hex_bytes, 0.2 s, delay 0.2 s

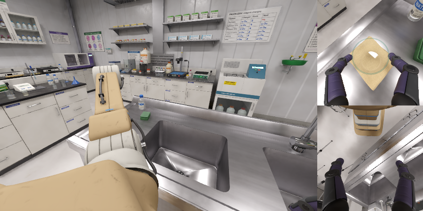R 234 212 25, 0 100 0, -32 0 95, 126, tips 0 -74 146, 0 74 147. L -300 439 778, -20 76 61, 95 0 30, 89, tips 0 53 146, 0 -52 147. Camera 517, 0 42 91, 100 0 0

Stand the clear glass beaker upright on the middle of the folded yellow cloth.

8008008008008008000008008008008008008008317FF6AD8008008003D7800800800800800800
